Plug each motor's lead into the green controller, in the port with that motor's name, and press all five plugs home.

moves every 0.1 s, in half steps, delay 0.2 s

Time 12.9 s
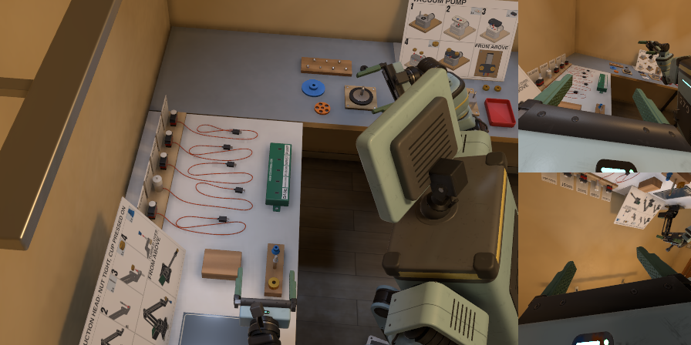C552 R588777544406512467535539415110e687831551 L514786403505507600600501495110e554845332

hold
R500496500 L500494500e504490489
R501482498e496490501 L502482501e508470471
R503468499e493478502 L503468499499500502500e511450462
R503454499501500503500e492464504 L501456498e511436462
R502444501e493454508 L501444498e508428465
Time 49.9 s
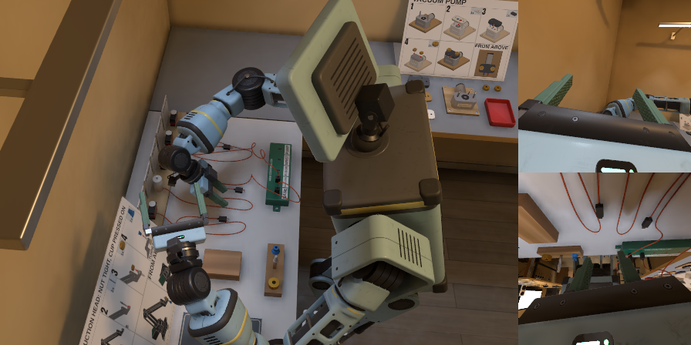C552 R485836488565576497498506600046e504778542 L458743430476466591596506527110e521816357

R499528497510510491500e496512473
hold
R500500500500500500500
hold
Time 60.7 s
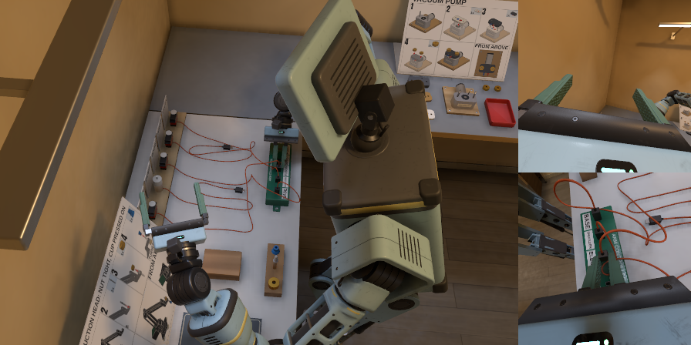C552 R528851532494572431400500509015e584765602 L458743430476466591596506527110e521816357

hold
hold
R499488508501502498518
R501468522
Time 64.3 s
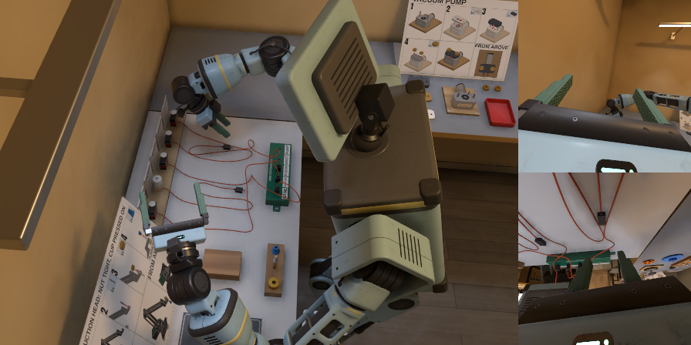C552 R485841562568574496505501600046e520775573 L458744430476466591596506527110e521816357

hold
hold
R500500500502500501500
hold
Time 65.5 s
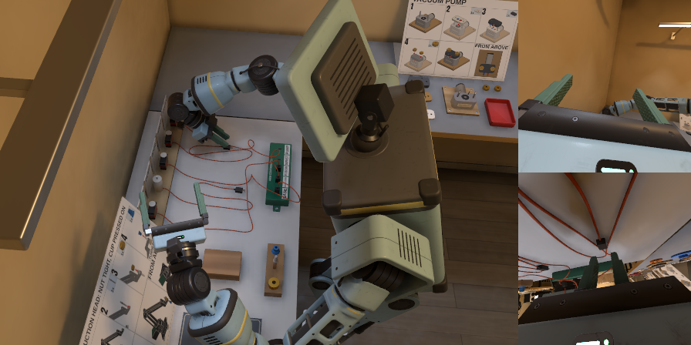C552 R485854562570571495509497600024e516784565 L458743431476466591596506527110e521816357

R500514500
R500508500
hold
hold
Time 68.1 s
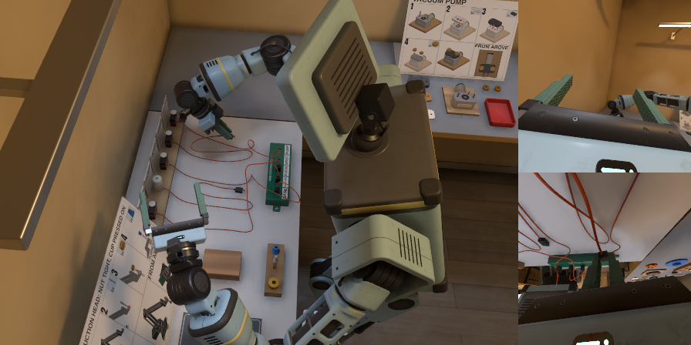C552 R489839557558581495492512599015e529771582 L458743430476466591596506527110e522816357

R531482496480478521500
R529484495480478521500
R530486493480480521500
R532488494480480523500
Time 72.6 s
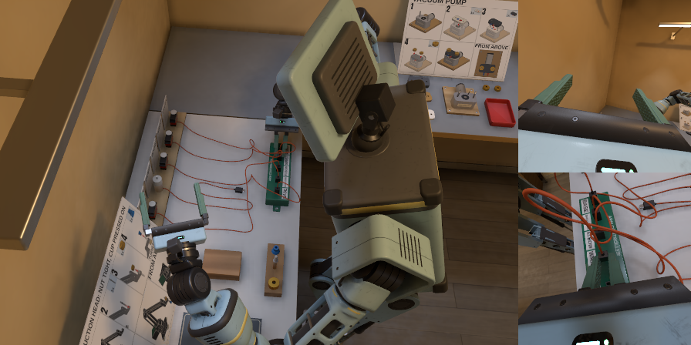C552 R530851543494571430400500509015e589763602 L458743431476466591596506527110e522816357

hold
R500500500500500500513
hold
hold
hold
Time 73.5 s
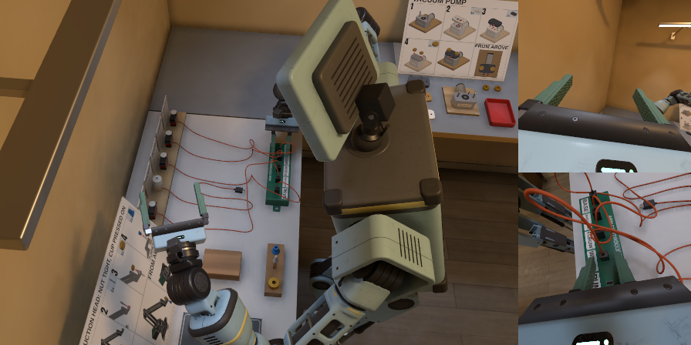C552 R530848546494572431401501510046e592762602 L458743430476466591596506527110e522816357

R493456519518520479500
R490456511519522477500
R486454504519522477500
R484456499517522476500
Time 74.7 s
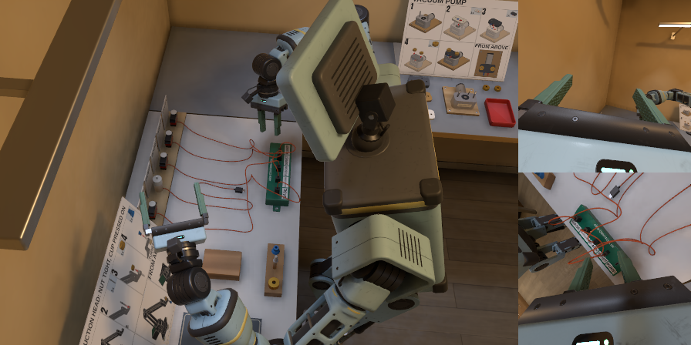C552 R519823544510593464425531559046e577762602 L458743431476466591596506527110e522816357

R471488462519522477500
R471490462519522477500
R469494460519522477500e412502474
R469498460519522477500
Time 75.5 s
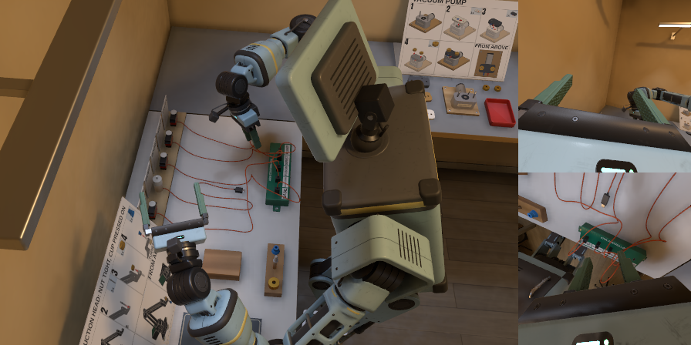C552 R505819527536592484465529589046e539765590 L458743431476466591596506527110e521816357

R478528467519522477500
R480534472519522477500
R483538477518522479500
R486542480518522479500
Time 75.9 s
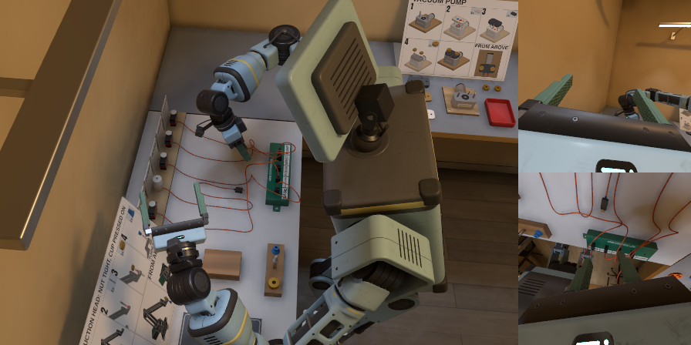C552 R500824521548587489483522596046e526769580 L458743430476466591596506527110e521816357

R489546483519522477500
R492548487519522477500e469522460
R494546492518520479500
R496546494518520479500
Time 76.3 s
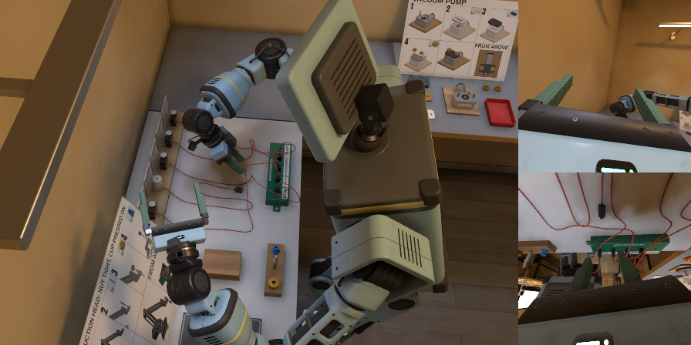C552 R497835516562578491505508600046e518774571 L458743431476466591596506527110e521816357

R499536497514516484500
R500516500
hold
hold
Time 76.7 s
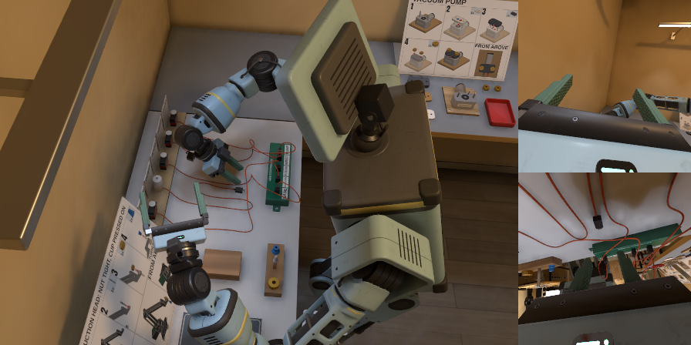C552 R496842516570571491516497599046e515779566 L458743430476466591596506527110e521816357

hold
R498528499500502500482
R498554499499504502500
R501560498497504501500
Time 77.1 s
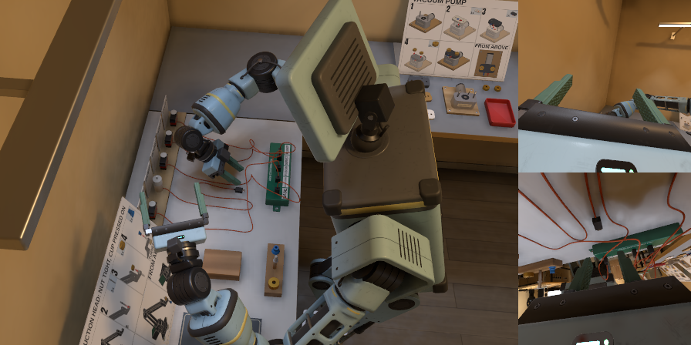C552 R496844516569571490517497599041e515780565 L458743430476466591596506527110e521816357

R501550498499504502500
R500540500
R500530500
R500522500
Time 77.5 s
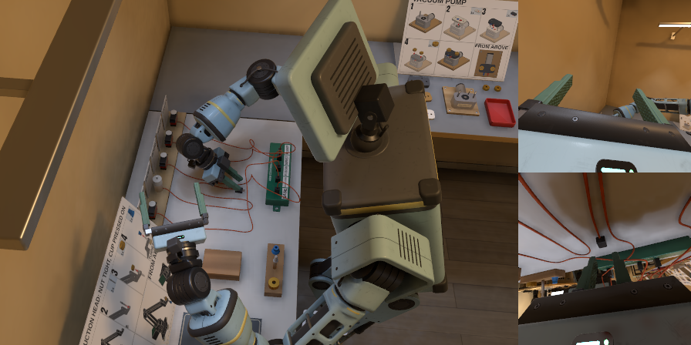C552 R496855516569572488519498598028e516786563 L458743431476466591596506527110e521816357

R500514500
R500506500
hold
R501500498500500500472
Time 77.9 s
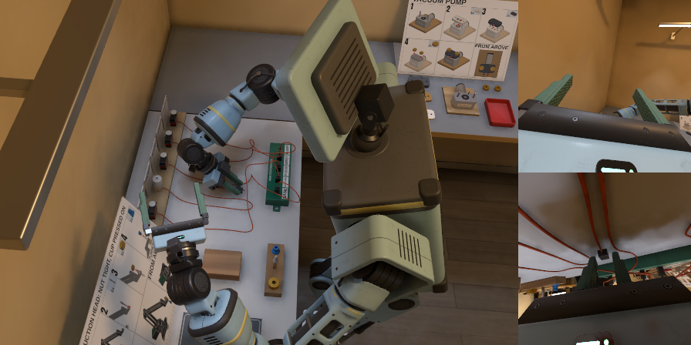C552 R496859516569572489519498598028e516787562 L458743431476466591596506527110e521816357

hold
R500500500
hold
hold
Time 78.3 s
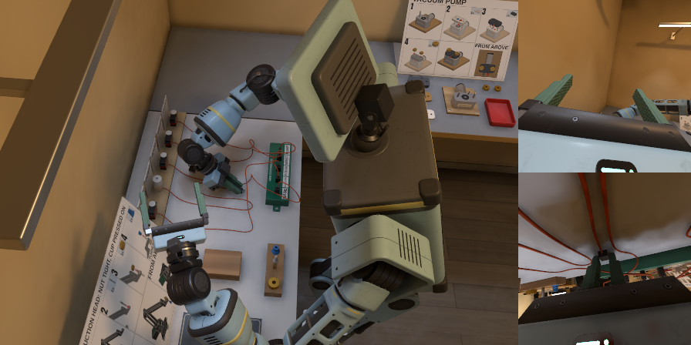C552 R496859516569572489519498598015e516787562 L458743430476466591596506527110e521816357

hold
R501478503496496505500e502480513
R501456503490490511500e507466528
R502446505485484518500
R507452509485480520500
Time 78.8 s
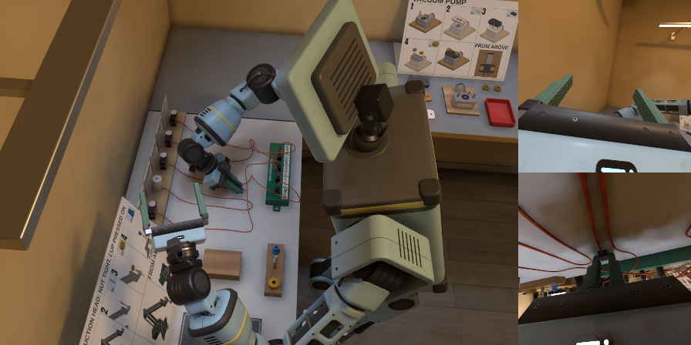C552 R496856516567573489517500599015e516783565 L458743430476466591596506527110e521816357

R506452513481478523500
R507452515481478523500
R511454518481478523500
R514456520481476523500
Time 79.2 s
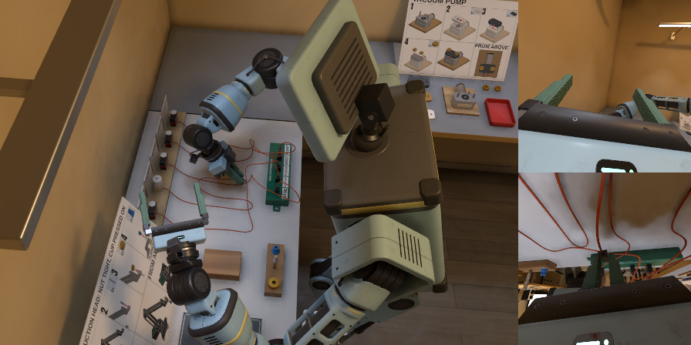C552 R498844518554583488498516599015e522777575 L458743430476465591596506527110e522816357

R515460524481476523500
R516462527482478521500
R517464529482478521500
R519466532481478523500
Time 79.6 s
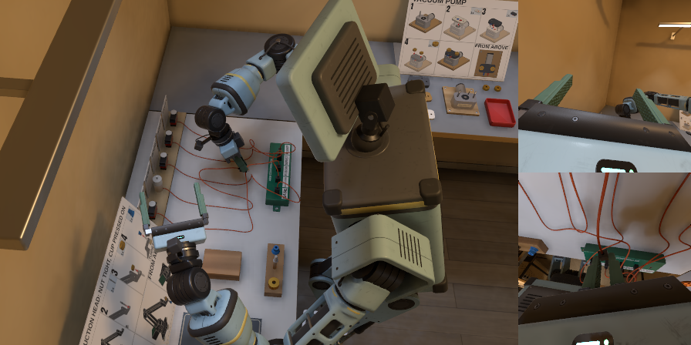C552 R501836522543589485479526594015e532772585 L458743430476465591596506527110e522816357

R522472533481478523500
R524474536481478523500
R525478538481478523500
R527482539481478523500
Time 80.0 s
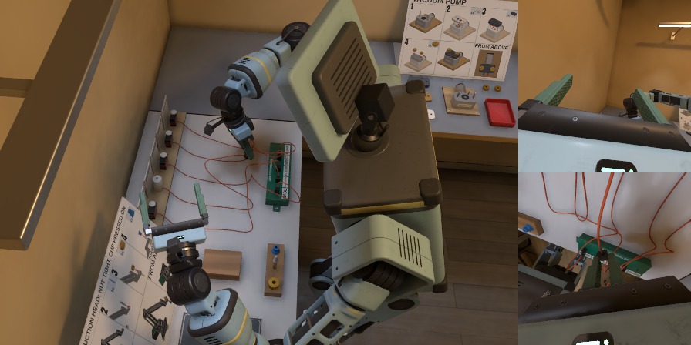C552 R506828530528593478456533583015e547768594 L458743430476465591596506527110e522816357

R527486539481478523500
R527490539481478523500
R528494541481478523500
R528498541481478523500
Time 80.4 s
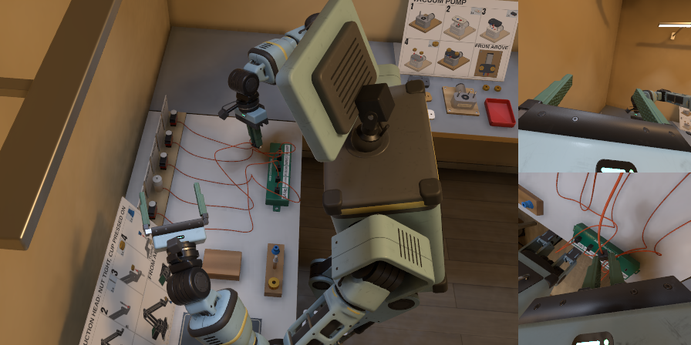C552 R512825539516594469437534569015e565765600 L458743430476466591596506527110e522816357

R529502540481478523500
R531506538483478524500
R529512538483478524500
R530518536481478523500
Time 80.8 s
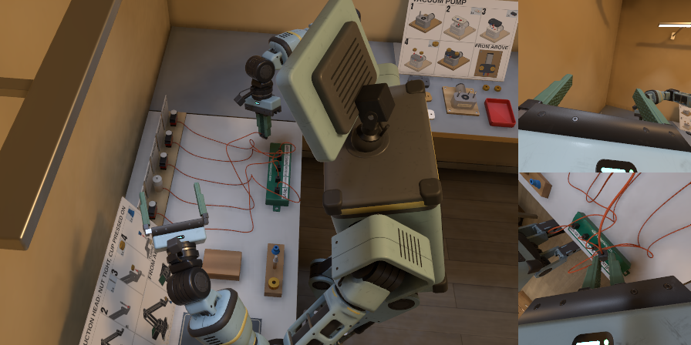C552 R518825546507591459422530555015e584761602 L458743430476466591596506527110e522816357

R529524533481478523500e557494494
R526528528481476523500
R524534523481476525500
R524540517483478524500
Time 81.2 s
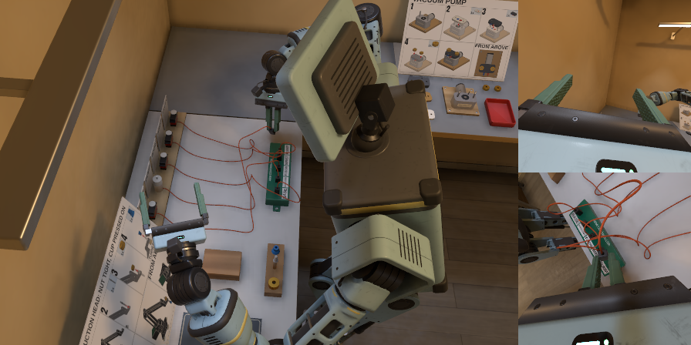C552 R524829554499585448410522537015e596759601 L458743430476466591596506527110e522816357

R520542509483478524500
R515544501483478524500
R510546495485482520500
R507540492488486515500
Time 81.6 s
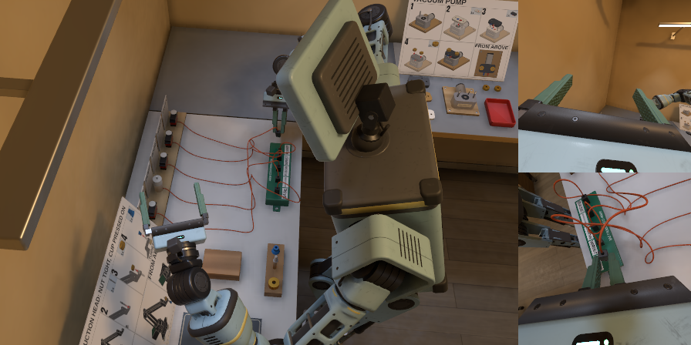C552 R529838556495577436402508518015e599759600 L458743430476466591596506527110e522816357

R505524493495492509500
hold
hold
hold
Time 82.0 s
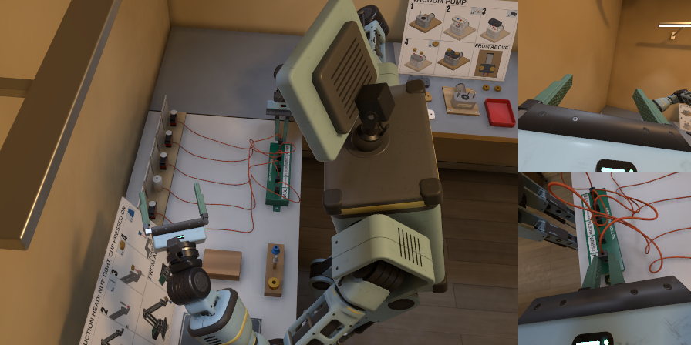C552 R531845555493572431400500509015e596760601 L458743431476466591596506527110e522816357

R500512500
R501524498
R501522498
R501516498
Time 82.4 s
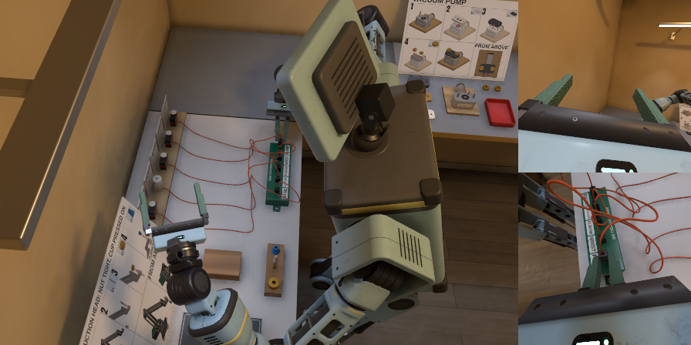C552 R531847555494572431400500510015e594761601 L458743430476466591596506527110e522816357

R500514500
R500514500
R501518498
R501520498
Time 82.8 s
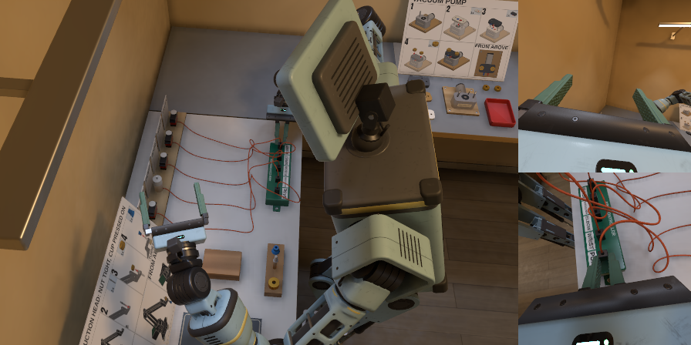C552 R531850555493572431400500509015e593761601 L458743430476466591596506527110e522816357

R501516498
hold
hold
hold
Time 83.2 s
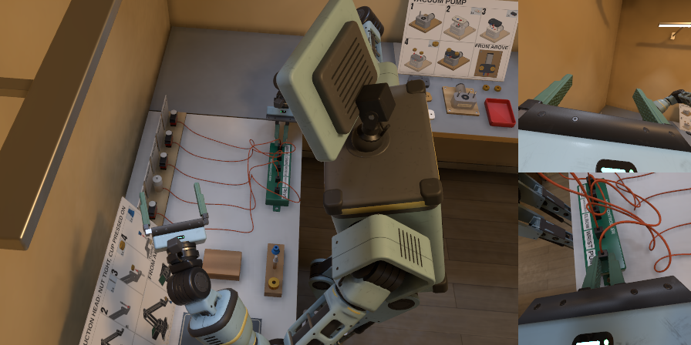C552 R531851555493571430400500509015e592762602 L458743430476466591596506527110e522816357

R500506500
R500500500
hold
hold
hold
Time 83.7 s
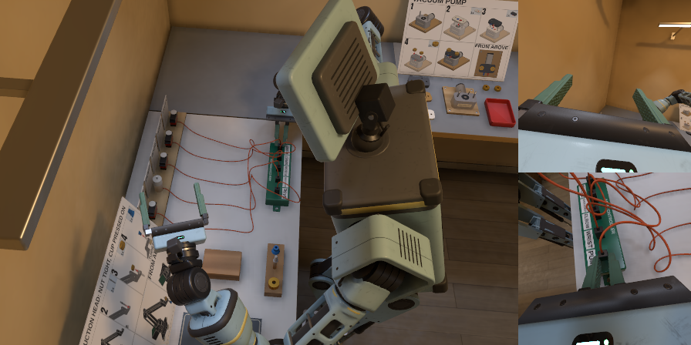C552 R531851555493572431400500509015e592762601 L458743430476466591596506527110e522816357

hold
R500500500500498500513
hold
hold
hold
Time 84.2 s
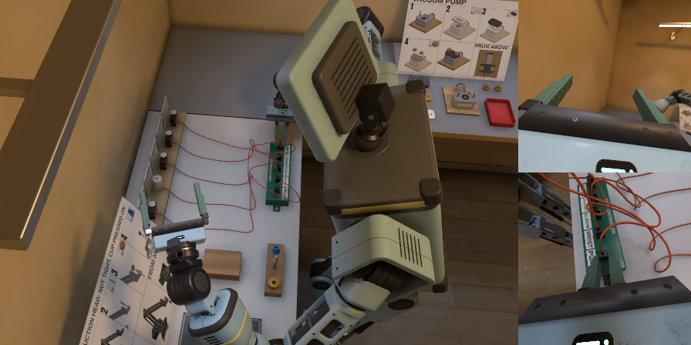C552 R531851555494572431400500509028e592762601 L458743430476466591596506527110e522816357

R502490511500500500540
R505474527501500498540
R511456542504500499540
R518440551511500499540
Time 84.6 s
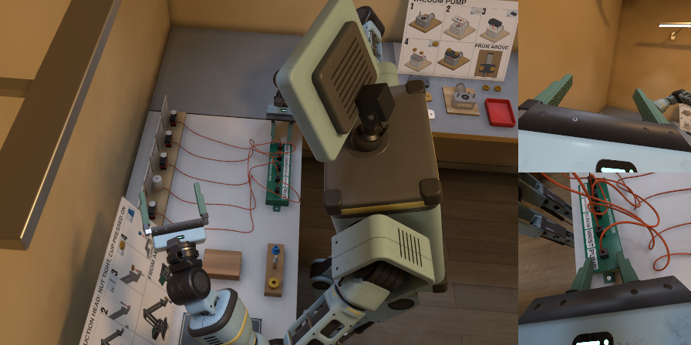C552 R531849558494572431400500509056e594761601 L458743430476466591596506527110e522816357

R525430551515500499540e569480484
R529426546518500498500e566484480
R527432539516500497500
R523444531513500498500
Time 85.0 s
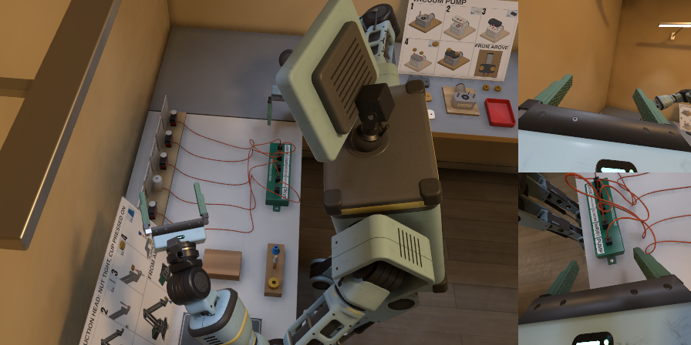C552 R537832569495580440400500509110e608757598 L458743430476465591596506527110e521816357

R517466519
R508486507503498499500
hold
R498500499500500500500
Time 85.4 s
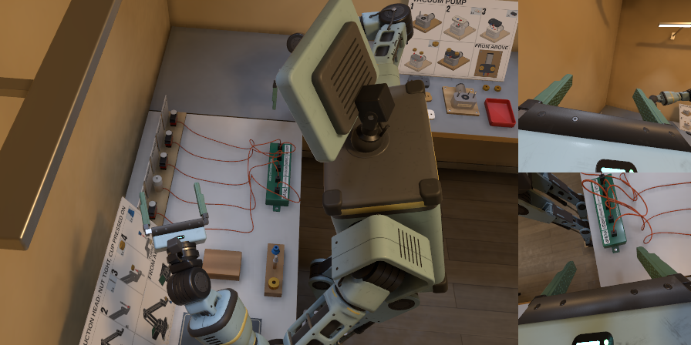C552 R540826573495583444400500509110e614754595 L458743430476465591596506527110e521816357

hold
R500500500
hold
hold
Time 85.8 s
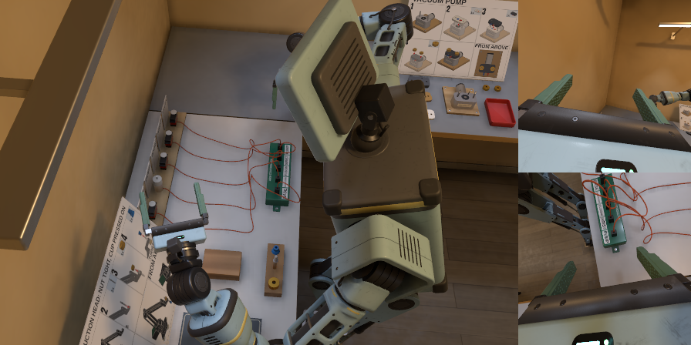C552 R540826573495583444400500509110e614754595 L458743430476466591596506527110e521816357

hold
hold
hold
hold
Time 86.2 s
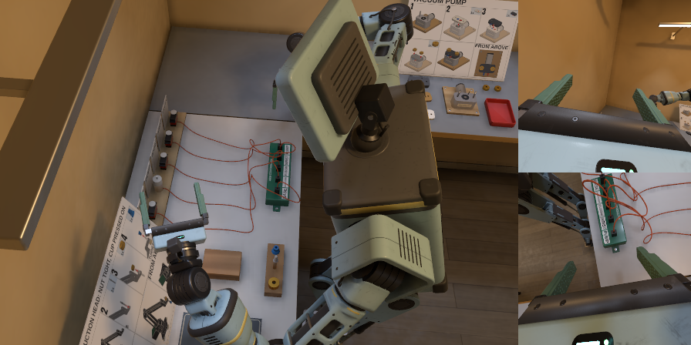C552 R540826573495583444400500509110e614754595 L458743430476466591596506527110e521816357

done
